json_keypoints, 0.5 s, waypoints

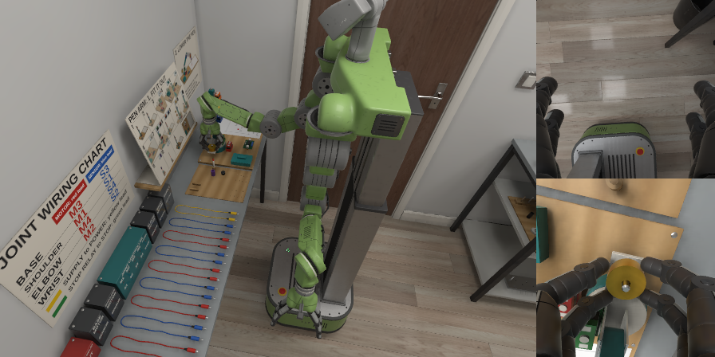R 587 -280 61, 1 -1 -100, 97 23 0, 29, tips 19 -23 146, 18 22 146, -18 22 146, -18 -22 145. L 88 490 22, 3 34 -94, 100 -9 0, 126, tips 18 74 147, 18 -74 147, -18 -74 147, -18 74 147. Base. Camera 157 902 1082, 8 -70 -71, -99 -16 4
{"right": {"points": [586.6, -278.7, 181.2, 563.6, -285.7, 61.1, 611.2, -274.5, 61.3], "thumb": [19.0, -22.6, 146.0], "index": [18.4, 22.3, 145.8], "middle": [-18.4, 21.9, 146.0], "ring": [-18.4, -21.5, 145.3]}, "left": {"points": [85.1, 448.9, 134.3, 161.0, 483.7, 21.3, 15.5, 496.8, 22.0], "thumb": [18.4, 74.0, 146.6], "index": [18.4, -74.1, 146.5], "middle": [-18.4, -74.1, 146.5], "ring": [-18.4, 74.1, 146.5]}, "base": [0.0, 0.0, 0.000]}

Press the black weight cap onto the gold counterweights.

{"right": {"points": [565.3, -261.6, 199.4, 545.0, -278.6, 79.4, 596.3, -263.8, 80.5], "thumb": [19.0, -24.1, 146.0], "index": [18.4, 24.5, 146.8], "middle": [-18.4, 24.8, 146.0], "ring": [-18.4, -25.0, 146.3]}, "left": {"points": [85.3, 448.7, 134.4, 161.3, 483.5, 21.5, 15.8, 496.6, 22.1]}, "base": [0.1, -0.1, 0.000]}
